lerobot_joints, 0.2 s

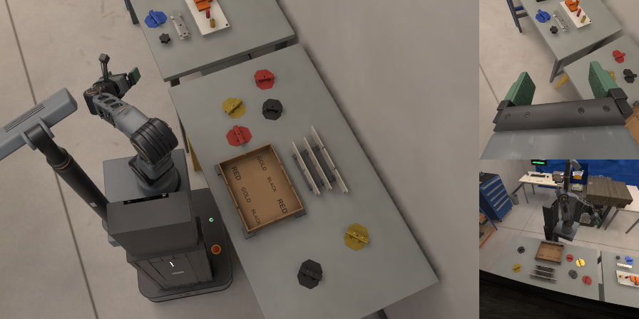R joints -35 -22 145 -75 51 -93, 383 55 302, 78 -37 -51, -22 -92 33, 94. Torso joints 533. Base. Camera -542 -162 1613, 38 -8 -92, -18 -98 2
{"j1.pos": -35.2, "j2.pos": -22.5, "j3.pos": 145.4, "j4.pos": -75.2, "j5.pos": 50.9, "j6.pos": -93.2, "grip.pos": 100, "t1.pos": 533.0, "forward.pos": 0.0, "left.pos": 0.0, "turn_left.pos": 0.0}

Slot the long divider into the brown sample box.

{"j1.pos": -24.0, "j2.pos": -17.7, "j3.pos": 144.5, "j4.pos": -73.3, "j5.pos": 53.4, "j6.pos": -91.9, "grip.pos": 87, "t1.pos": 533.0, "forward.pos": 0.0, "left.pos": 0.0, "turn_left.pos": 0.0}
